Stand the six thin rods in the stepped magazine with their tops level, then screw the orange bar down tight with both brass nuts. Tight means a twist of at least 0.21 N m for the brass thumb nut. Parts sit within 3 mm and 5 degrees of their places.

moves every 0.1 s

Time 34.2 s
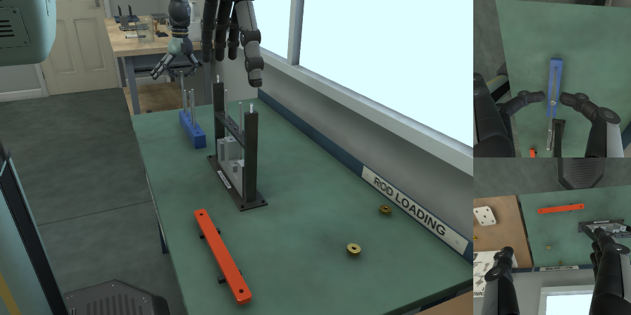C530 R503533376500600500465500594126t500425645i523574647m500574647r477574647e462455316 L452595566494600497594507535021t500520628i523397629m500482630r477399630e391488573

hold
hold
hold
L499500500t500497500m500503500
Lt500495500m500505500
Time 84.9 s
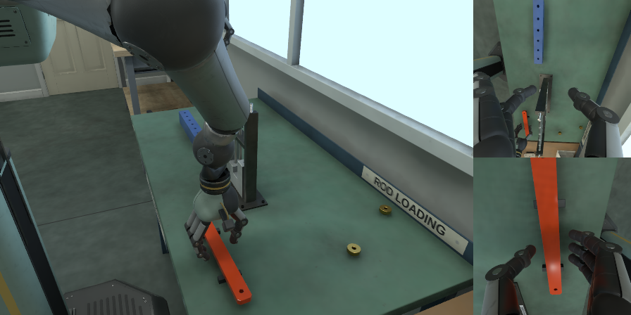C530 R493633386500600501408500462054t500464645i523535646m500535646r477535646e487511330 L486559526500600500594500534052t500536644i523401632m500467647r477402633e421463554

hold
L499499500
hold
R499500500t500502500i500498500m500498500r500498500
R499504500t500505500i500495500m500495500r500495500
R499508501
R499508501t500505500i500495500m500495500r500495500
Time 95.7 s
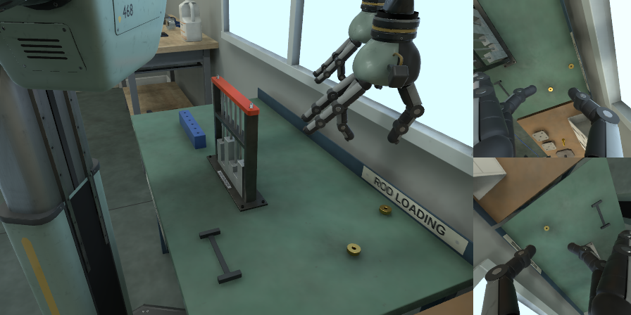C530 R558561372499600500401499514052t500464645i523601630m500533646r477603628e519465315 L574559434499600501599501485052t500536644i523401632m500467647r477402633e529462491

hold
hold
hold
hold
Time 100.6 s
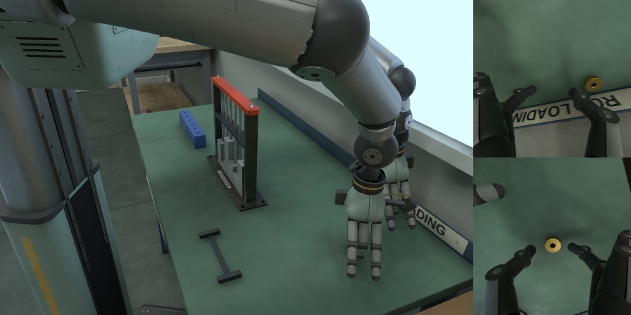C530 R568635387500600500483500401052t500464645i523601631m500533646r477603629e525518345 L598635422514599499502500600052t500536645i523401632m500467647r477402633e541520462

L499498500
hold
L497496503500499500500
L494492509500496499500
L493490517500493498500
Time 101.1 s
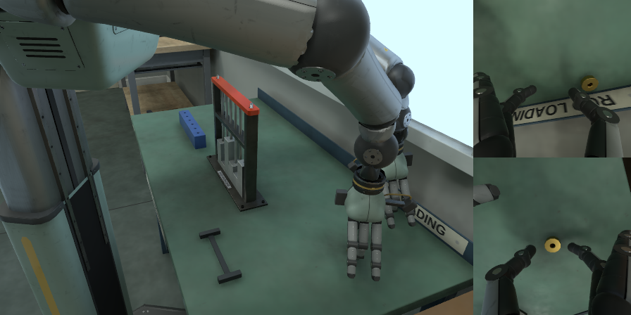C530 R568635387500600500483500401052t500464645i523601631m500533646r477603629e525518345 L597633424515599500500500600052t500536645i523401632m500467647r477402633e541519465

L494493525501490498500
L495497528501490498500
L495501525500491498500
L497505520500494499500e497501509
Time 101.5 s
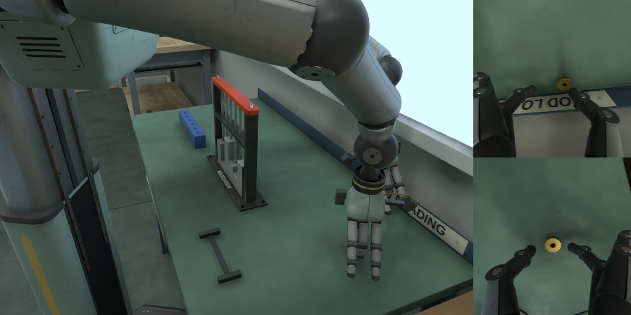C530 R568635387500600500483500401052t500464645i523601631m500533646r477603629e525518345 L596632435518598502485500599052t500536645i523401632m500467647r477402633e539518476

L499507515
L500505508
hold
hold
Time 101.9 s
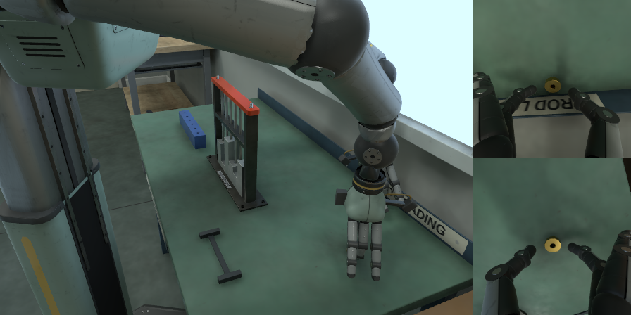C530 R568635387500600500483500401052t500464645i523601631m500533646r477603629e525518345 L596635440518598503483500599052t500536645i523401632m500467647r477402633e538518477

hold
hold
R498503499t500502500m500499500 L499503500t500499500i500496497m500502500
R498507498t500505500m500495500 L499508500t500495500m500505500
R497508498500500501500t500508500m500492500 L499509500t500492500m500508500
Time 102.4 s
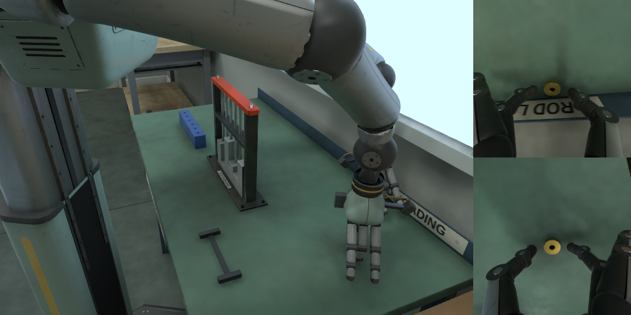C530 R568637387500600500483500401047t500466645i523601631m500531646r477603629e524519345 L596637440518598503484500599047t500534645i523398630m500469647r477402633e538519476

R497506499t500511500m500490500 L499506499t500489500m500510500
Rt500512500m500489500 L498503499t500489500m500511500
R498500499t500504499i500501499m500495499r500499501 Lt500490500m500505500
Rt500513496i500499501m500481494r500495504 Lt500496500m500505500
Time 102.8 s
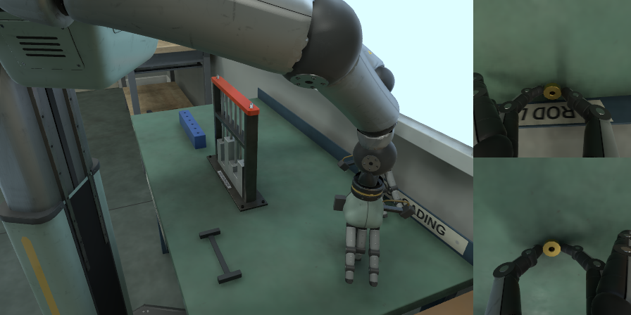C530 R567639387499600500483500401027t500476645i523601631m500521646r477602629e524520346 L596639440518598503484500599027t500523645i523397629m500479647r477402633e538521476

R499499499t500502499i500501498m500497499r500499500 Lt500497499m500508498
Rt500513496i500499500m500483494r500497502 Lt500487495i500504503m500524490r500498498
Rt500523491i500497502m500469485r500496504 Lt500477490i500506505m500536481r500501501
Rt500528487i500496504m500461478r500495504 Lt500477490i500506505r500504503
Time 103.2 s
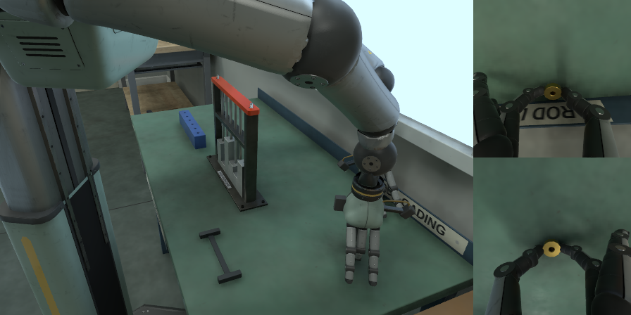C530 R568639387499600500483500401023t500478644i523595636m500519645r477599633e524520346 L596639440518598503484500599023t500522644i523402633m500482646r477404635e538521476

Ri500496503r500494505 Li500506505m500533483r500505504
Rt500526488i500496503m500462479r500494505 Lt500478491i500506505m500532484r500505504
Rt500525489i500495503m500463480r500493504 Lt500479492i500507505r500505503
Rt500524489i500496503m500464480r500493504 Li500507504m500531485r500503502
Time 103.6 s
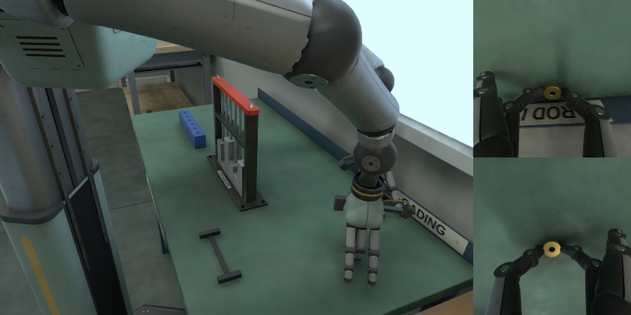C530 R568639387499600500483500401022t500479644i523590639m500519645r477590639e524520346 L596639440518598503484500599022t500522644i523409639m500482646r477411640e538521476

R498497499t500524490i500497502m500464481r500494504 L499497500i500504503r500503502
R499488499i500497502r500493504 L497489499i500505503r500504503
R498477498i500499500r500493504 L493478498
R494464496500498500500i500499500m500465481r500496502 L485467495500499499500t500480492i500502501m500530485r500501500
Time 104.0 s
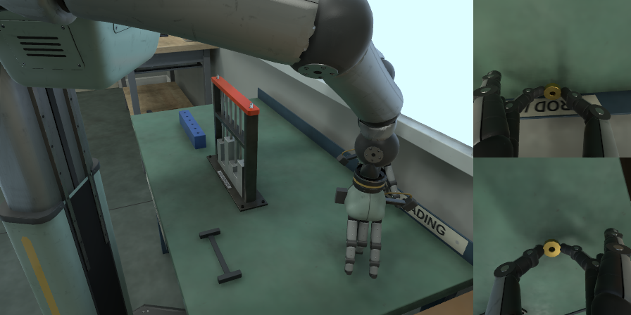C530 R567632387499600500484500401022t500479644i523587641m500519645r477582643e525517344 L594633440518598503483500599023t500522644i523415642m500482646r477414642e538518478

R489455493500496500500i500499501r500497501 L478459491500497500500i500502501r500498499
R485452489500491500500t500523490i500495502r500497501 L475455489500494500500i500502501m500530486e500476514
R482453485500487500500i500496502r500497501 L474454489500491500500e500477511
R483454484500484500500i500499500m500465482r500498501 L474454490500488500500e500479508
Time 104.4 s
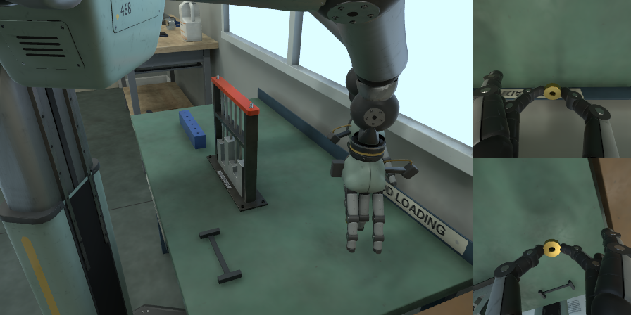C530 R561612382501600500499500400022t500479644i523583643m500519645r477579645e527500331 L583614436518598504473501596023t500522644i523417643m500481646r477413641e537508487

R483458485500483501500i500497501 L474456492501486501500e500480506
R483460487500483501500 L473456493500485501500i500502501e501478502
R483462488500483501500i500496502 L471457493500485501500e502471499
R484463489500483501500e496483492 L470458493500485501500e503461494
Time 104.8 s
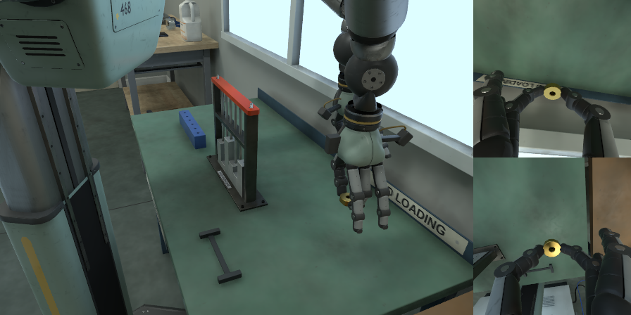C530 R554594377500600500525500403022t500479644i523580644m500519645r477578645e526485321 L572595433517598508453501588023t500522644i523418644m500481646r477413641e537497490

R484463489500483500500e492473485 L469458493501484501500e502454490
R484462488500483500500 L469458494501485501500e499450488
R485459487500483500500 L470456494500486500500e495448487
R483456487500484501500 L470456494500487500500e491448488
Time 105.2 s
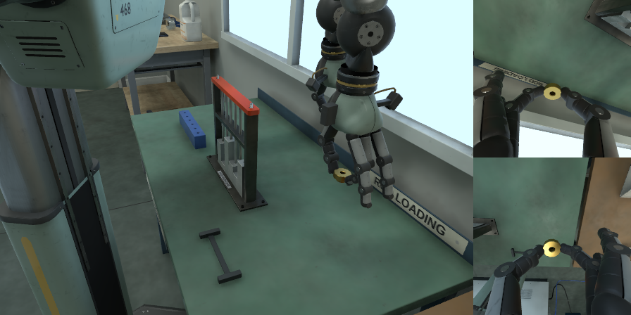C530 R548578372500600500549500413022t500479644i523579645m500519645r477578645e521472314 L559577431515598511435501576023t500522644i523418644m500481646r477413641e536475487

R482456487500486501500 L471458494500489501500t500481493i500501500m500529486e489456490
R484461489500490501500 L476464495500493501500e488463491
R487471492500495501500 L482473496501497501500e491474493
R493484495 L491484497i500503501e495486495
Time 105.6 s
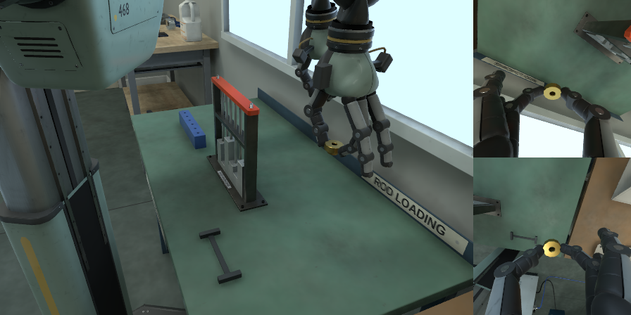C530 R542563368500600500559500419022t500479644i523579645m500519645r477578645e514461307 L549563429514598513428501570023t500522644i523420644m500481646r477413641e530459484

L497495498500499501500e499496498
L500500500
hold
hold
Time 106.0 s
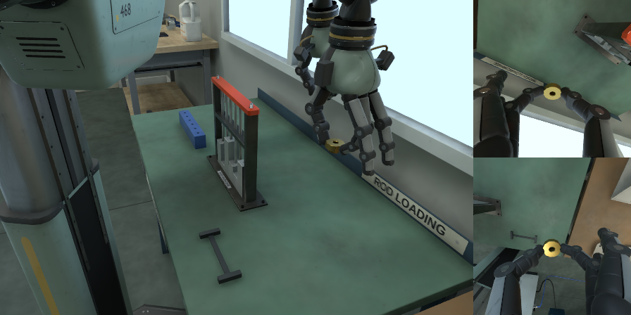C530 R542563368499600500559500419022t500479644i523579645m500519645r477578645e514460306 L550563429513598513428500569023t500522644i523422645m500481646r477413641e530458484

hold
R497499500 L497498499
hold
L499499499
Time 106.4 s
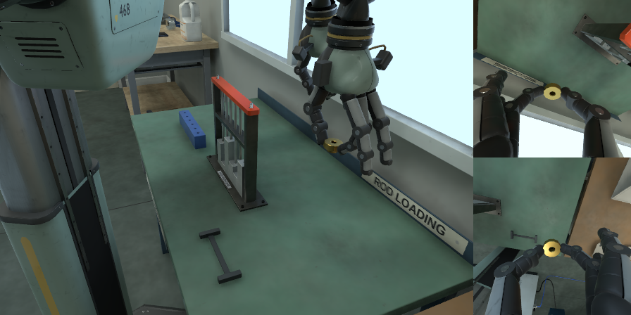C530 R542563368499600500559500419022t500479644i523579645m500519645r477578645e514460306 L549563429513598513428500569023t500522644i523422645m500481646r477413641e530458484

hold
hold
hold
B499501503
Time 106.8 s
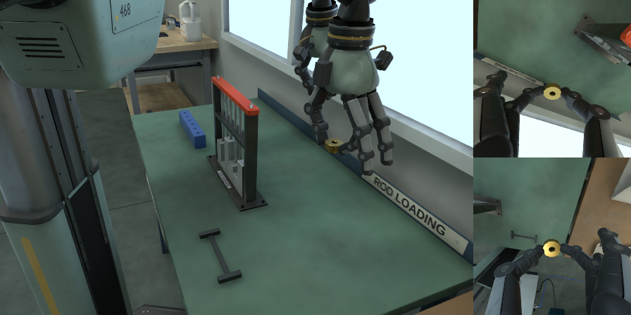C530 R542563368499600500559500419022t500479644i523579645m500519645r477578645e514460306 L549563429513598513428500569023t500522644i523422645m500481646r477413641e530458483

B494503514
B488505529
B482508543
R496497504 B476511555
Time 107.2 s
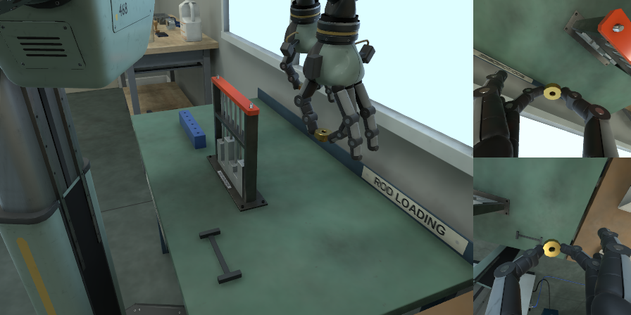C530 R539563382499600500567501426022t500479644i523579645m500519645r477578645e516460315 L541563443511598515421500562023t500522644i523422645m500481646r477413641e519458493

B472512565
B470513569
B469513572
B471512569
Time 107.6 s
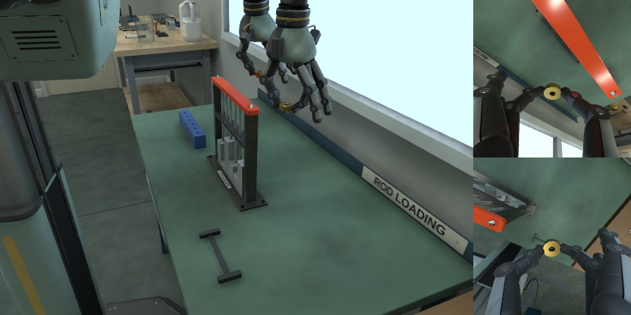C530 R527562413499600499581500442022t500479644i523579645m500519645r477578645e519460342 L515563474508598516410500544023t500522644i523422645m500481646r477413641e485458516

B473511564
B477510555
B481509546
B487506531
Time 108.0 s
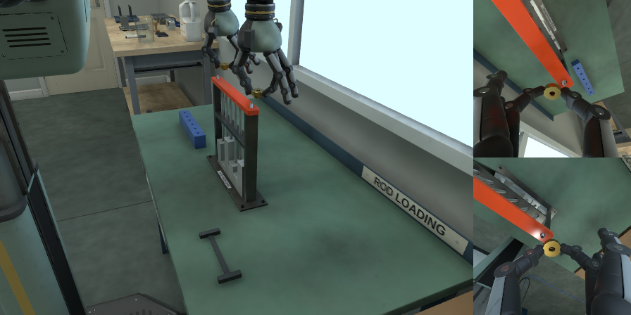C530 R514562433500600499589500455022t500479644i523579645m500519645r477578645e518460363 L494562491506598517404500529023t500522644i523422645m500481646r477413641e455458529

B493503517
hold
hold
hold
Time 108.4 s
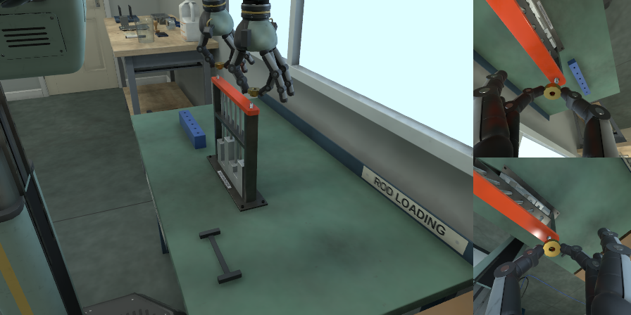C530 R514563434499600499590500456022t500479644i523579645m500519645r477578645e518460367 L492563492505598518404500527023t500522644i523422645m500481646r477413641e449458531

hold
hold
R495500501 L495501502
R495503501 L494503503
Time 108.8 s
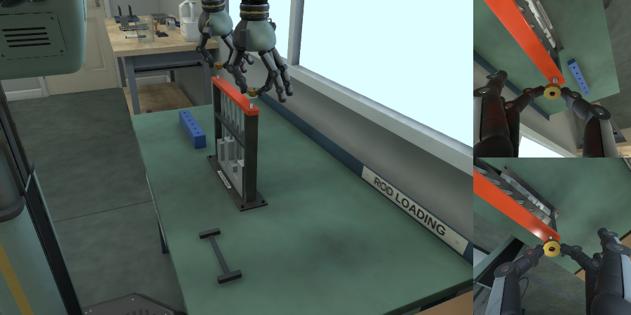C530 R513563435499600499590500457022t500479644i523579645m500519645r477578645e518460367 L491563492505598518404500527023t500522644i523422645m500481646r477413641e449458531

R496505501 L495504502
R497504500 L497504502
R498503500 L497503501
R498502499 L497502500
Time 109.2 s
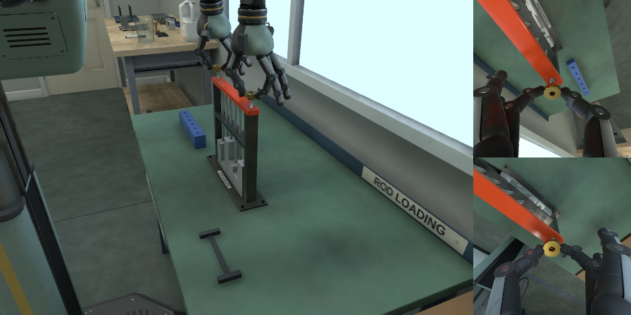C530 R512565435499600499590500456022t500479644i523579645m500519645r477578645e518462368 L490565494505598518404500527023t500522644i523422645m500481646r477413641e448459533

hold
hold
hold
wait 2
L499500500
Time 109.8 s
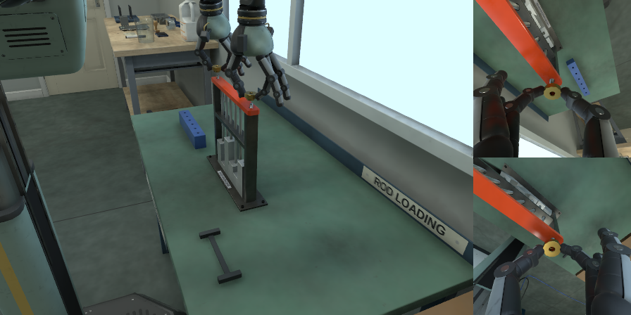C530 R512565435499600499590500456022t500479644i523579645m500519645r477578645e518462368 L490565494505598518404500527023t500522644i523422645m500481646r477413641e448460533

R500499500
hold
hold
hold
R499501498 L500500499
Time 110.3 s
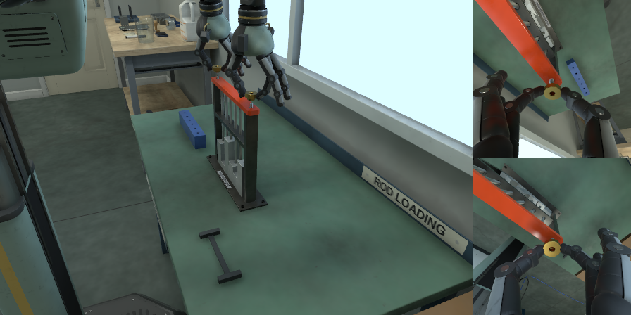C530 R512565435499600499590500456022t500479644i523579645m500519645r477578645e518462368 L490566494505598518404500527023t500522644i523422645m500481646r477413641e448460533

R499502498 L500502499
R499502498 L500502498
R499503499 L500502498
R499503499 L500503498
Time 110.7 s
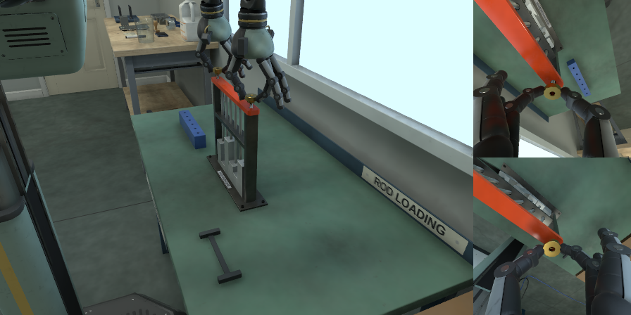C530 R512567435499600499590500456022t500479644i523579645m500519645r477578645e518463368 L490567493505598518404500527023t500522644i523422645m500481646r477413641e449460533

R499504499 L499504499
R499504499 L499503499
R499503500500504500500 L499502499500504500500
R498501500500522500500 L498501499499523500500
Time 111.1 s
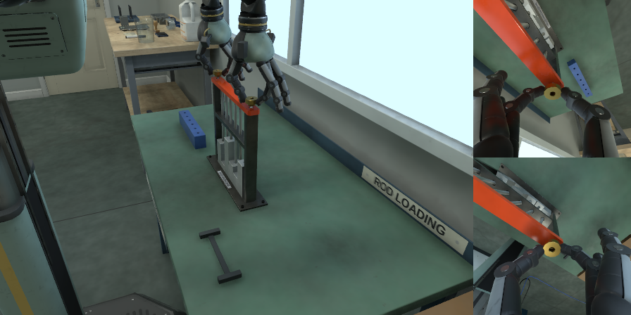C530 R512569435499600499587500451022t500479644i523579645m500519645r477578645e519464369 L490569493506598517406500534023t500522644i523422645m500482646r477413641e450462533

R498500499500541500500 L497500500499543500500e484499512
R497500499500551500500 L497500500499553501500
R497500500500552500500 L497500500499555502500
R497500500501552500500 L497500501499555502500e479504515
